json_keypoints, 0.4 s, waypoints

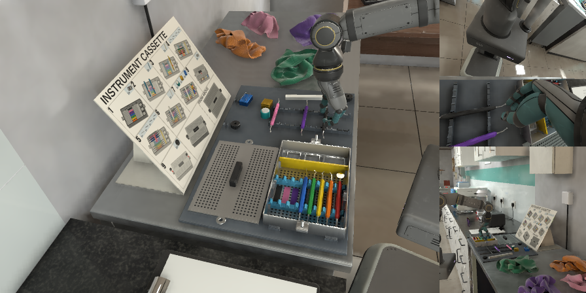R 411 76 87, 37 -22 -90, -77 48 -43, 14, tips 13 26 105, 17 53 106, 3 52 105. Base. Camera 189 779 642, 48 -57 -67, -82 -56 -11
{"arm": {"points": [367.2, 102.0, 195.4, 424.3, 67.7, 94.1, 398.4, 83.8, 79.7], "thumb": [12.7, 26.2, 104.7], "index": [17.4, 52.6, 105.6], "middle": [3.3, 52.4, 105.0]}, "base": [0.0, 0.0, 0.000]}

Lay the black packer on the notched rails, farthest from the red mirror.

{"arm": {"points": [365.6, 22.9, 183.5, 435.1, 21.1, 84.2, 405.2, 21.7, 68.9], "thumb": [12.9, 27.0, 104.7], "index": [17.4, 52.7, 105.5], "middle": [3.4, 51.5, 105.0]}, "base": [0.1, 0.0, 0.000]}
